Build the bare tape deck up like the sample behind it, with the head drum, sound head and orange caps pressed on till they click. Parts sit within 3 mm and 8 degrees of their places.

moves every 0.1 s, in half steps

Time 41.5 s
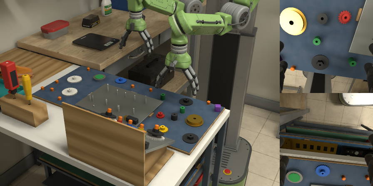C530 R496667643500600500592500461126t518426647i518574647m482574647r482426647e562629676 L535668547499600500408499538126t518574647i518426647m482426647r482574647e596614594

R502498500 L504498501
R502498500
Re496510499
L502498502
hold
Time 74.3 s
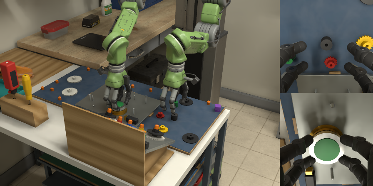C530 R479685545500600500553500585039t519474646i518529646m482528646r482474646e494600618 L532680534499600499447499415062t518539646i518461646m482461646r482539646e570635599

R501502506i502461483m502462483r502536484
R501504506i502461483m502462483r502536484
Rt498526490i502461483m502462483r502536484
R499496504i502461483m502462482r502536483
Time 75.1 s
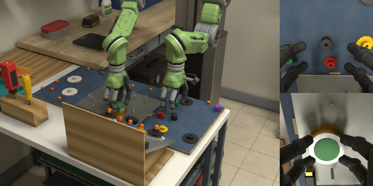C530 R479685545500600500554500584039t519473646i518529646m482528646r482474646e494599618 L532680534499600499447499415062t518539646i518461646m482461646r482539646e570635599

Ri503461483m503462482r503537483
Ri503461483m503462482r503537483
R501492506i503461483m503462482r503537483
R501490506i503461483m503462483r503536484
Ri503461483m503462482r503537483
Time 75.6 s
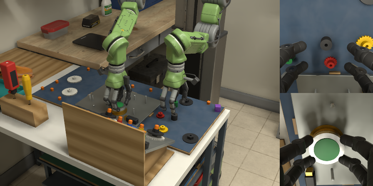C530 R479685545500600500554500584039t519473646i518528646m482528646r482474646e494600618 L532680533499600499447499415062t518539646i518461646m482461646r482539646e570635600

Ri503461483m503462482r503537483
Ri503461483m503462482r503537483
Ri503461483m503462482r503537483
Ri503461483m503462482r503537483
Ri503461483m503462482r503537483
Ri503461483m503462482r503537483
Ri503461483m503462482r503537483
R501496508i503461483m503462482r503537483 L501492504
Ri503461483m503462482r503537483
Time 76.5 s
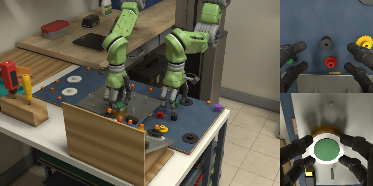C530 R479685545500600500554500584039t519473646i518528646m482527646r482474646e494600618 L532679534499600499447499415062t518539646i518461646m482461646r482539646e570635600

Ri503461483m503462483r503537484
Ri503462483m503462482r503537483
Ri503462483m503462482r503537483
R501496506i503462483m503462482r503537483 L499492504
Ri503462483m503462482r503537483
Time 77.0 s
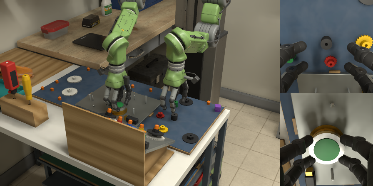C530 R479685545500600500554500584039t519473646i518528646m482527646r482474646e494600618 L532678534499600499447499415062t518539646i518461646m482461646r482539646e570635599

Ri503462483m503462482r503537483
Ri503462483m503462482r503537483
Rt499518494i502474491m502474491r502525491
Rt500504499i501493499m501493499r501506499
Rt500499500i500501500m500501500r500499500
Rt500499500i500501500m500501500r500499500
Rt500499500i500502500m500502500r500499500
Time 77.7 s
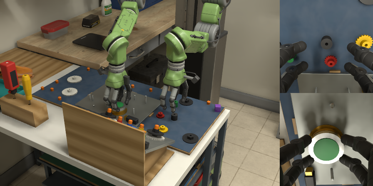C530 R479685545500600500554500584044t519470646i518530646m482530646r482470647e494599618 L532678534499600499447499415062t518539646i518461646m482461646r482539646e570635599

Rt500499500i500502500m500502500r500499500
Rt499494500i500507500m500507500r500493500
Rt499490500i500510500m500511500r500489500
Ri500507500m500508500
Rt500496500i500503500m500504500r500496500
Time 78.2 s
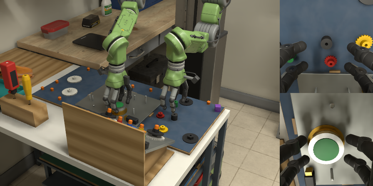C530 R479685545500600500554500584062t518461647i518539646m482539647r482461647e494599618 L532678534499600499447499415062t518539646i518461646m482461646r482539646e570635599

hold
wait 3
R499494506
R499486506
R501478506
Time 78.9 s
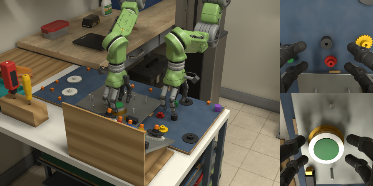C530 R479684545500600500554500584063t518461647i518539646m482539646r482461647e494600618 L532678534499600499447499415062t518539646i518461646m482461646r482539646e570635599

R501466508
R493462515
R479472531
R466484547
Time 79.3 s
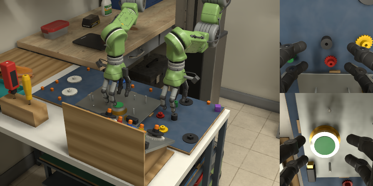C530 R477678548500600499553501585063t518461647i518539646m482539646r482461647e494606624 L532678534499600499447499415062t518539646i518461646m482461646r482539646e570635599

R456492560
R453498563
R451502565
R451502565
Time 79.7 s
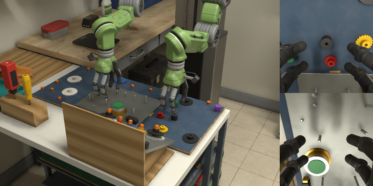C530 R467677561500600499553501584063t518461647i518539646m482539646r482461647e491614635 L532678534499600499447499415062t518539646i518461646m482461646r482539646e570635599

R451500565
R450500567
R451500565
R451502565
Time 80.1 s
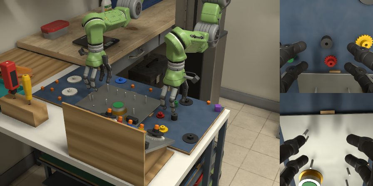C530 R456677575500600499554501584063t518461647i518539646m482539646r482461647e489619645 L532678534499600499447499415062t518539646i518461646m482461646r482539646e570635599

R452502567
R452502567502502500500
R450502567
R450502567
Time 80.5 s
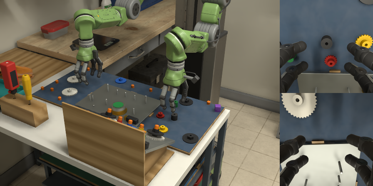C530 R445678589500600499554500584063t518461647i518539646m482539646r482461647e486622654 L532678534499600499447499415062t518539646i518461646m482461646r482539646e570635599

R450500567
R451500565
R451500565
R455504565
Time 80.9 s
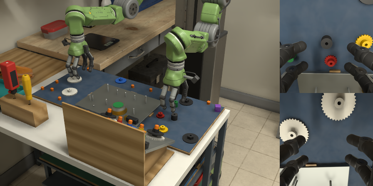C530 R434678603501600499554500584063t518461647i518539646m482539646r482461647e484624661 L532678534499600499447499415062t518539646i518461646m482461646r482539646e570635599

R458502558
R464498549
R469498541
R476500535
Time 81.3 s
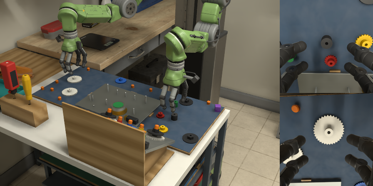C530 R425678614501600500554500584063t518461647i518539646m482539646r482461647e482624665 L532678534499600499447499415062t518539646i518461646m482461646r482539646e570635599

R486500524
R491498515
R497498508
hold
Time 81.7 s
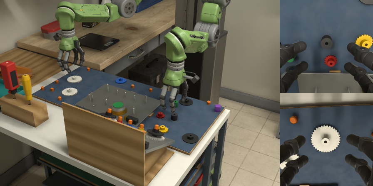C530 R423679618500600500554500584063t518461647i518539646m482539646r482461647e482624667 L532678534499600499447499415062t518539646i518461646m482461646r482539646e570635599

hold
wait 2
R502498500
R502498498
hold
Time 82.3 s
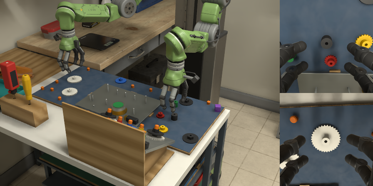C530 R423678618500600500554500584063t518461647i518539646m482539646r482461647e482624666 L532678534499600499447499415062t518539646i518461646m482461646r482539646e570635599

hold
hold
R502500502 L502496502
R502504502
Re498506498 Le497506495
